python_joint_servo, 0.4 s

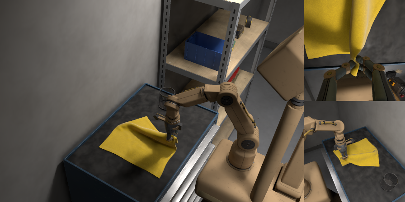R joints -20 24 98 -28 71 90, 358 81 97, 1 -13 -99, 7 -99 13, 0, tips 0 -5 118, 10 8 122, -10 9 122. Torso joints 530. Camera -66 1009 1176, 38 -66 -65, -85 -53 4
arm.servo_j([-0.350, 0.414, 1.709, -0.484, 1.243, 1.574])
arm.gripper.move(0.000)
arm.move_thumb(0.000, -0.005, 0.118)
arm.move_index(0.010, 0.008, 0.122)
arm.move_middle(-0.010, 0.009, 0.122)
torso.move(0.530)

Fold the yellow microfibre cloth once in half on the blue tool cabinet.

arm.servo_j([-0.532, 0.567, 1.643, -0.494, 1.189, 1.796])
arm.move_thumb(0.000, 0.012, 0.108)
arm.move_index(0.010, -0.009, 0.113)
arm.move_middle(-0.010, -0.008, 0.113)
